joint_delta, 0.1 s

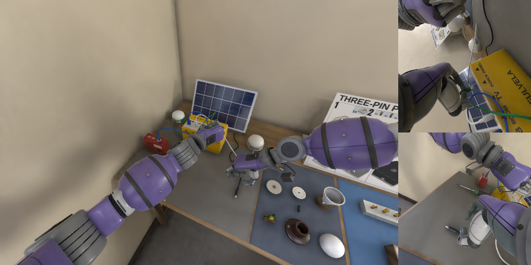R joints 98 74 -123 112 105 -19 -31, 348 -232 43, -16 13 -98, 66 75 0, 11, tips 18 28 106, 17 66 108, 6 43 74, -10 40 66. L joints 58 5 -67 78 -4 -15 -40, 563 -196 141, 95 -23 -22, 24 97 0, 0, tips 17 -36 105, 19 -55 108, 7 -45 63, -10 -43 56. Torso joints 484. Base. Camera 136 -23 574, 66 -19 -72, -28 -96 0

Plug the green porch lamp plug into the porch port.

R500500500500501500500501t500500500i500500500m499500500r500500500 L511479501450499535500500t502486492i503514491m500500500r500500500 B500500500
